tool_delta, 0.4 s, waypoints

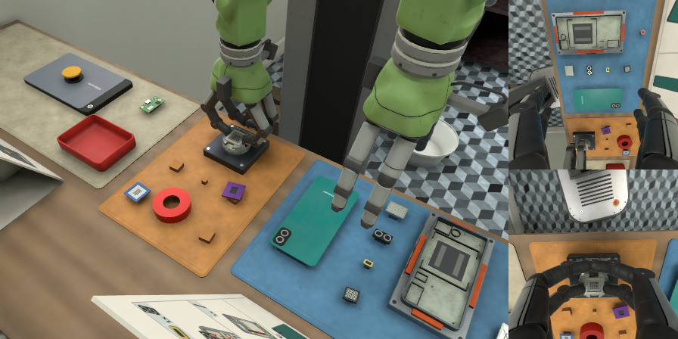R -16 469 517, 0 100 -1, 83 -1 -56, 0, tips 18 -9 130, 18 4 130, -18 21 131, -18 -19 130. L 158 354 327, 0 100 0, -60 0 -80, 126, tips 18 74 147, 18 -74 147, -18 -74 147, -18 74 147. Camera 497, 1 74 68, 100 -1 0

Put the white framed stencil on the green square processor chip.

R500500501500500500525t500484500i500521500m500506500r500493500 L500500500
